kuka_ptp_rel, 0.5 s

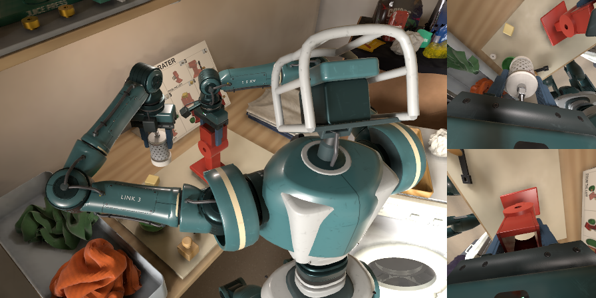R joints 106 -7 -97 71 -72 86 -35, 432 118 1012, 0 0 -100, 93 37 0, 56. L joints 109 68 -78 117 111 -112 28, 352 299 1114, 0 0 -100, -43 -90 0, 54. Torso joints 380. Base. Camera -362 378 1753, 68 -26 -69, -36 -93 0

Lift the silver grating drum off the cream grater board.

R: PTP_REL {A1 0.39, A2 -4.44, A3 -0.57, A4 -5.92, A5 0.74, A6 0.42, A7 9.35}
R: GRIP(42.0)
L: PTP_REL {A1 0.00, A2 0.23, A3 0.09, A4 0.22, A5 0.07, A6 -0.03, A7 0.01}
L: GRIP(40.0)
